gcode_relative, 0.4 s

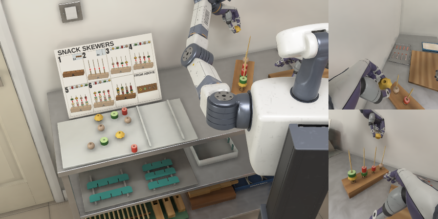R 536 -93 153, -3 48 -88, 94 32 14, 96, tips 15 -12 123, 21 106 124, 4 106 125, -13 107 122, -28 104 102. L 735 102 250, -27 -42 -86, -84 55 0, 13, tips 15 -28 124, 15 -68 125, 7 -44 67, -10 -42 59, -22 -41 53. Base. Camera -841 372 1261, 72 3 -69, 2 -100 -1

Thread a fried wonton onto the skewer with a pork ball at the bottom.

T2 G91 G1 X-0.2 Y-24.3 Z-0.8 A-0.1 B0.2 C-0.4 S0.0
